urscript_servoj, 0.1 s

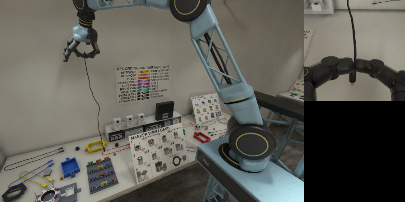R joints 50 28 -2 64 -11 64 -49, 550 -691 1528, 10 -43 -90, 99 2 10, 0, tips 0 -12 158, 30 94 177, 0 8 161, -30 94 177. Torso joints 690. Base. Camera 591 241 1636, -42 -82 -39, -90 44 5
servoj([0.8664, 0.4887, -0.0436, 1.1192, -0.1842, 1.1224, -0.8546])
rq_move(255)
set_thumb([0.000, -0.012, 0.158])
set_index([0.030, 0.094, 0.177])
set_middle([0.000, 0.008, 0.161])
set_ring([-0.030, 0.094, 0.177])
set_torso([0.690])
set_base([0.000, 0.000, 0.0000])

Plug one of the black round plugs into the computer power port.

servoj([0.7989, 0.5708, -0.0459, 0.9927, -0.2036, 1.1665, -0.7976])
set_thumb([0.000, -0.003, 0.152])
set_middle([0.000, -0.007, 0.151])
set_base([0.000, 0.000, 0.0004])
